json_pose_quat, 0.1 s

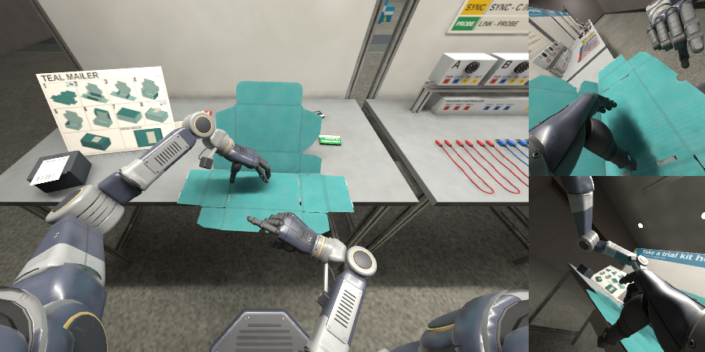R 341 5 905, 37 74 -56, 24 51 83, 72, tips 15 -12 123, 15 106 124, 6 43 74, -10 40 66, -22 39 60. L 529 51 904, 0 -4 -100, -3 100 -4, 96, tips 15 12 123, 21 -104 125, 4 -107 126, -12 -107 121, -28 -104 102. Base. Head 0 49. Camera 111 1 1400, 66 0 -75, 0 -100 0
{"right": {"position": [0.341, 0.005, 0.905], "rotation": [0.109, 0.196, 0.861, 0.456], "gripper": 0.072, "thumb": [0.015, -0.012, 0.123], "index": [0.015, 0.106, 0.124], "middle": [0.006, 0.043, 0.074], "ring": [-0.010, 0.040, 0.066], "little": [-0.022, 0.039, 0.060]}, "left": {"position": [0.529, 0.051, 0.904], "rotation": [0.001, 0.013, -1.000, 0.022], "gripper": 0.096, "thumb": [0.015, 0.012, 0.123], "index": [0.021, -0.104, 0.125], "middle": [0.004, -0.107, 0.126], "ring": [-0.012, -0.107, 0.121], "little": [-0.028, -0.104, 0.102]}, "base": [0.000, 0.000, 0.000], "head": [0.001, 0.850]}

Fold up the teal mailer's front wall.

{"right": {"position": [0.324, 0.017, 0.858], "rotation": [0.146, 0.228, 0.816, 0.511], "thumb": [0.015, -0.013, 0.123], "middle": [0.006, 0.044, 0.075], "little": [-0.021, 0.039, 0.060]}, "left": {"position": [0.529, 0.035, 0.878], "rotation": [0.001, 0.013, -1.000, 0.001], "index": [0.021, -0.105, 0.124], "little": [-0.028, -0.105, 0.102]}, "head": [-0.001, 0.850]}
